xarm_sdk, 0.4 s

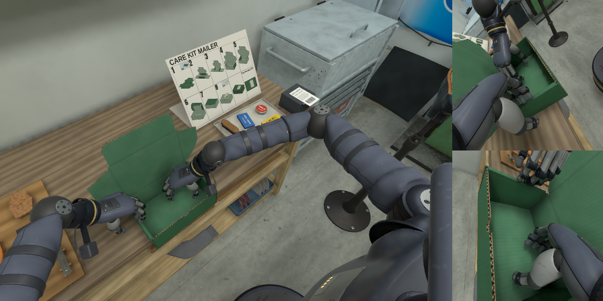R 568 -11 851, 0 1 -100, 60 80 1, 56, tips 18 12 125, 21 83 125, 4 83 125, -12 83 122, -27 85 109. L 562 166 916, 0 -1 -100, 2 100 -1, 35, tips 15 -22 125, 21 -72 126, 4 -71 125, -13 -71 121, -28 -73 109. Base. Camera 205 178 1578, 44 -46 -78, -69 -72 4
right.set_servo_cartesian([567.8, -10.5, 850.9, 179.4, -0.2, 143.3])
right.set_gripper_position(495)
right.move_thumb(17.9, 12.0, 124.7)
right.move_index(21.0, 82.9, 125.3)
right.move_middle(3.9, 82.9, 124.8)
right.move_ring(-12.4, 83.4, 121.6)
right.move_little(-27.5, 85.4, 108.9)
left.set_servo_cartesian([562.5, 166.5, 915.5, -179.5, 0.2, 178.7])
left.set_gripper_position(306)
left.move_thumb(15.1, -22.2, 124.7)
left.move_index(21.0, -72.3, 126.2)
left.move_middle(4.1, -71.0, 125.5)
left.move_ring(-12.9, -71.1, 121.3)
left.move_little(-27.8, -73.0, 109.2)
base.move(0.0, 0.0, 0.0)

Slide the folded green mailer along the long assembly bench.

right.set_servo_cartesian([564.3, -34.4, 913.8, 179.2, 0.0, 150.6])
right.set_gripper_position(408)
right.move_thumb(14.9, 16.1, 124.7)
right.move_index(21.0, 78.2, 125.3)
right.move_middle(3.9, 77.9, 125.8)
right.move_ring(-12.4, 78.1, 121.6)
right.move_little(-27.4, 79.8, 108.9)
left.set_servo_cartesian([565.3, 159.6, 923.3, -180.3, -0.1, 181.9])
left.set_gripper_position(294)
left.move_thumb(15.3, -22.6, 124.3)
left.move_index(21.0, -70.6, 125.5)
left.move_middle(4.0, -71.1, 125.8)
left.move_ring(-12.8, -70.3, 121.5)
left.move_little(-27.9, -73.0, 109.2)
